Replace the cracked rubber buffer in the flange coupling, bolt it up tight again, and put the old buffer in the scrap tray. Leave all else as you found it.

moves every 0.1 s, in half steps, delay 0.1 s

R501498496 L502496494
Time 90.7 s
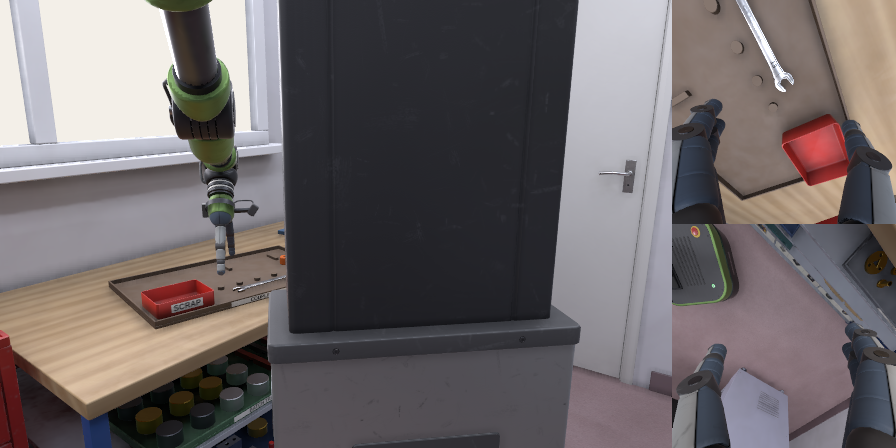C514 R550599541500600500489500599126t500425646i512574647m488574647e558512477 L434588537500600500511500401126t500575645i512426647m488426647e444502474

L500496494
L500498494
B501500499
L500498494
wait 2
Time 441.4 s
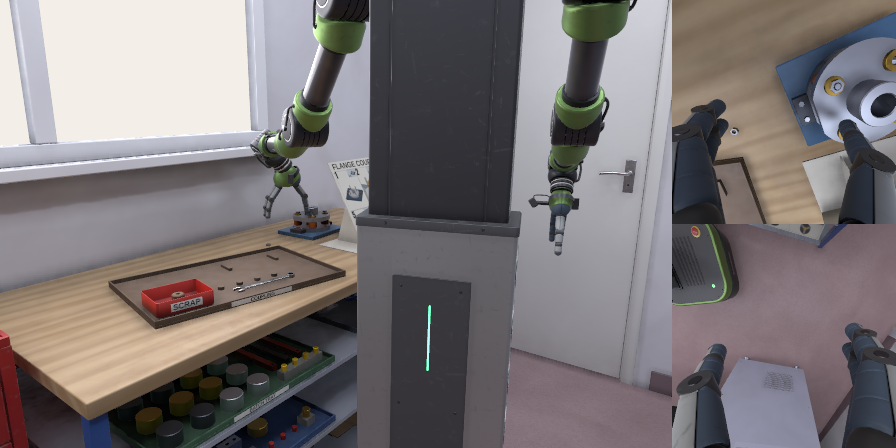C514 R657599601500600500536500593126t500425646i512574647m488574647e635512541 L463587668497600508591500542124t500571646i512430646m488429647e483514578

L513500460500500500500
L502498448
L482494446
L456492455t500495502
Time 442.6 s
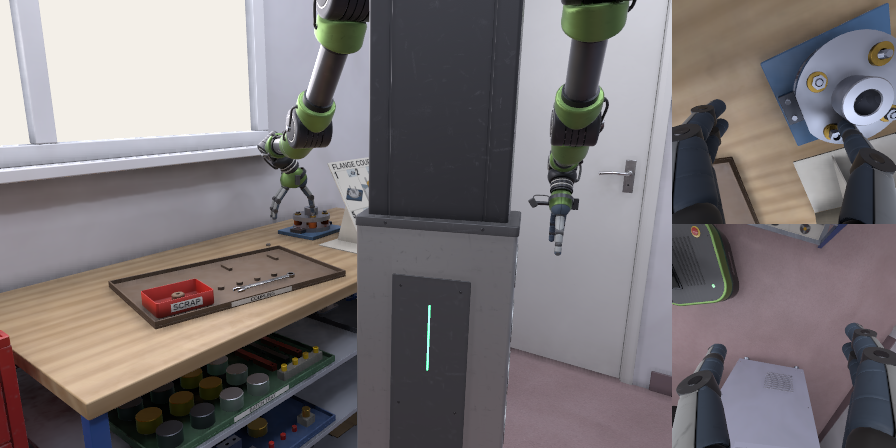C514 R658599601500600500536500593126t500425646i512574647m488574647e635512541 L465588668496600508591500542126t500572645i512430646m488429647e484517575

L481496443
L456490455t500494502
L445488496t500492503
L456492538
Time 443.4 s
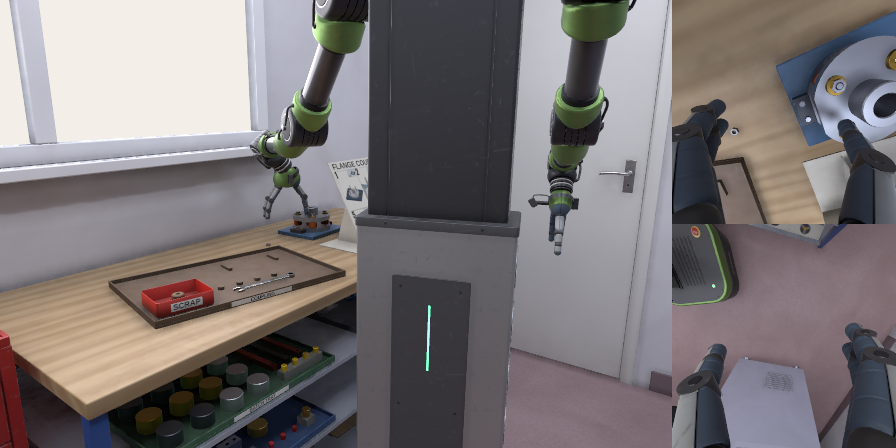C514 R657599601500600499536500593126t500425646i512574647m488574647e635512542 L463588669497600507591500542124t500570646i512430646m488429647e483514578

L513500458t500502499
L501498447
L480496445
L455490456t500494502
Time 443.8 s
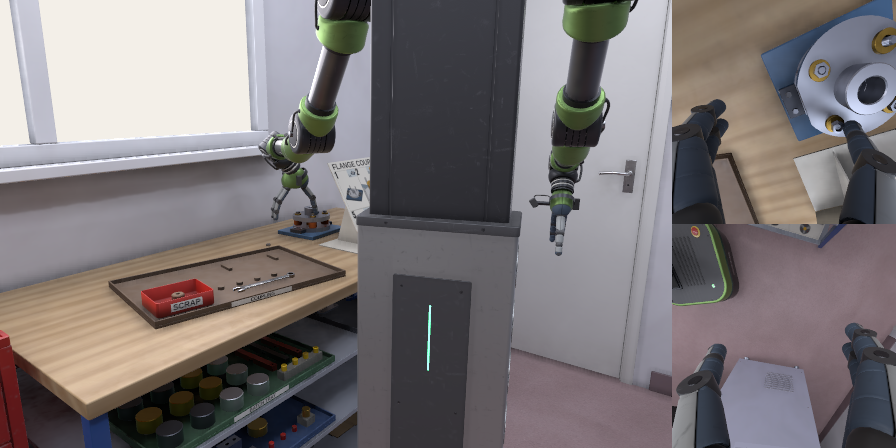C514 R658599601500600500536500593126t500425646i512574647m488574647e635512541 L466588663497600508591500542126t500577643i512430646m488429647e485520571

L443488497t500493503
L456490538
L506498558t500499500
L552506551t500501500
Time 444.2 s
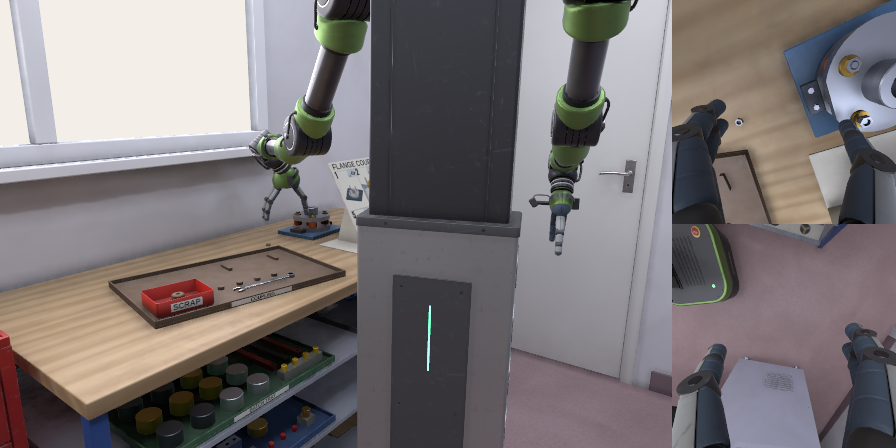C514 R657598601500600500536500593126t500425646i512574647m488574647e635512542 L458587664497600508591500542124t500571646i512430646m488429647e481515576

L559508517
L535504485t500501500
L511500459
L501498447
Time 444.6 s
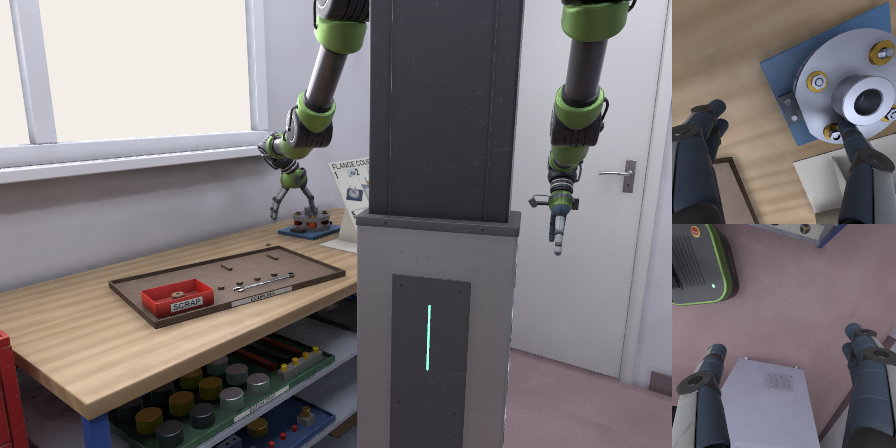C514 R658599601500600500536500593126t500425646i512574647m488574647e635512541 L466588667496600508591500542126t500573645i512430646m488429647e484517575

L480496445
L455492456t500494502
L443488497t500493502
L456492538t500495501
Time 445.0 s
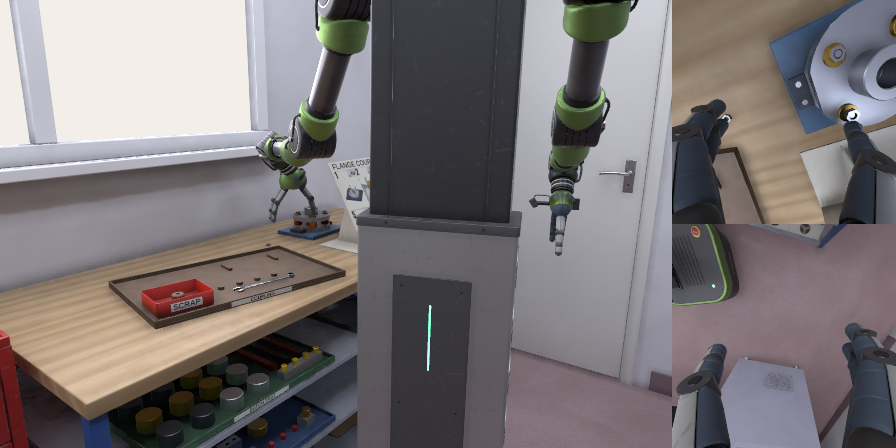C514 R657599601500600500536500593126t500425646i512574647m488574647e635512541 L461587660497600508591500542125t500572645i512430646m488429647e483520570

L506498558t500499500
L552506551t500501500
L559508517
L535504485
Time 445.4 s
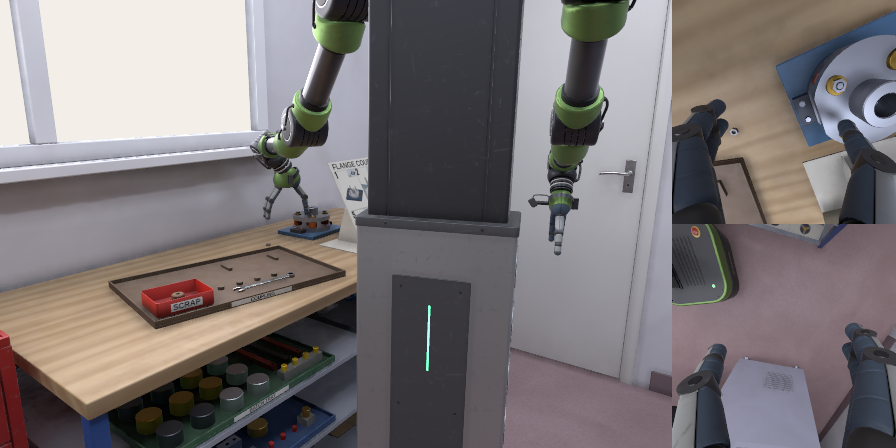C514 R657599601500600499536500593126t500425646i512574647m488574647e635512542 L464588669497600507591500541124t500570646i512430646m488429647e483514578

L511500459
L501498447t500501500
L480496445t500498501
L456492455t500494502
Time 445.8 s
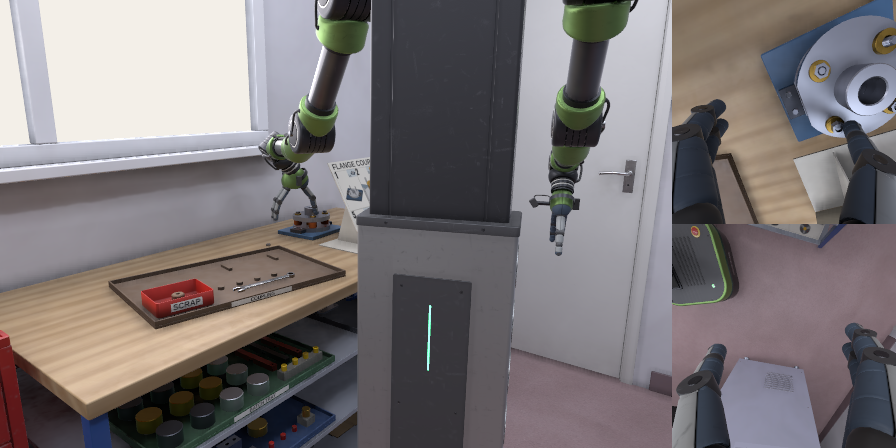C514 R658599601500600500536500593126t500425646i512574647m488574647e635512541 L466588663497600508591500542126t500577643i512430646m488429647e485520571

L443488497t500493503
L455492537t500494502
L503498558t500499500
L552506551
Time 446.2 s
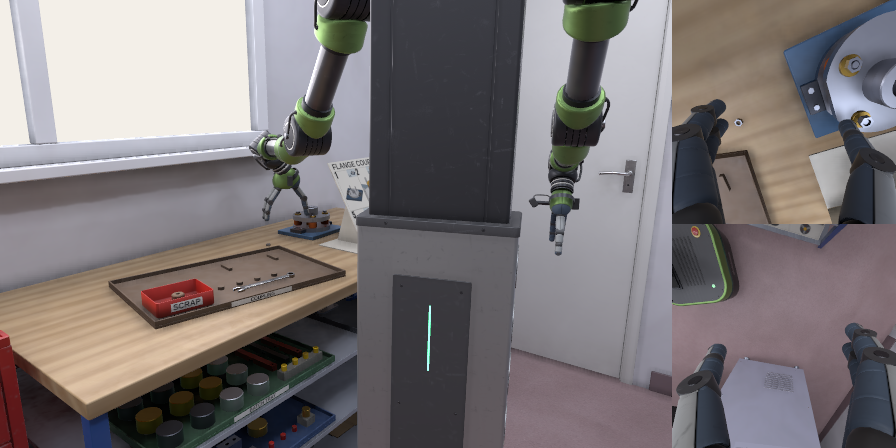C514 R657598601500600500536500593126t500425646i512574647m488574647e635512542 L458587664497600508591500542124t500570646i512430646m488429647e480515576

L559508517
L536504484t500501500
L511500459
L501498447t500501500
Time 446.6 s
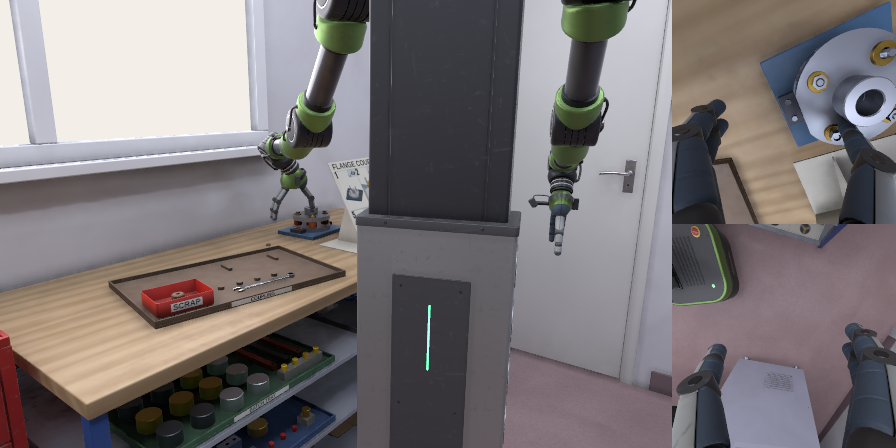C514 R658599601500600500536500593126t500425646i512574647m488574647e635512541 L465588667496600508591500542126t500573645i512430646m488429647e484517575

L480496445t500497501
L455490456
L443488497t500493503
L456490538t500495502
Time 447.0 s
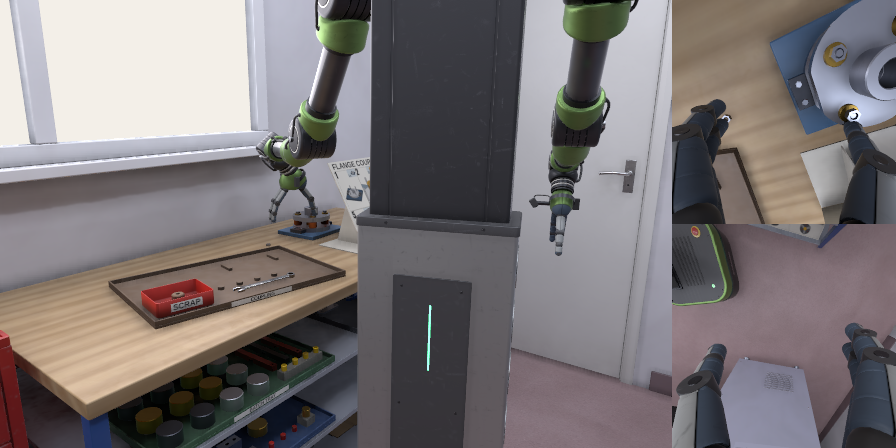C514 R658599601500600500536500593126t500425646i512574647m488574647e635512541 L462588660497600508591500542126t500573645i512430646m488429647e483520570

L506498558t500499500
L552506551
L558508518
L535504485t500501500
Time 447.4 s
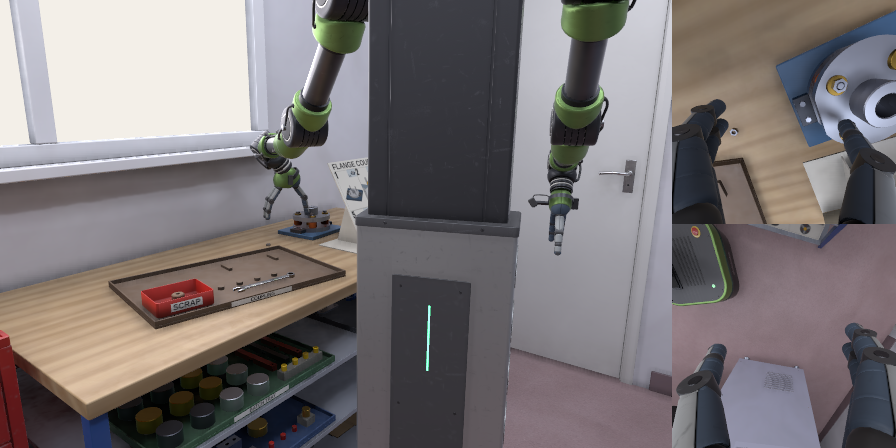C514 R657599601500600499536500593126t500425646i512574647m488574647e635512542 L463588668497600507591500542124t500571646i512430646m488429647e483514578

L511500459
L501498447
L480496445
L456490452t500494502
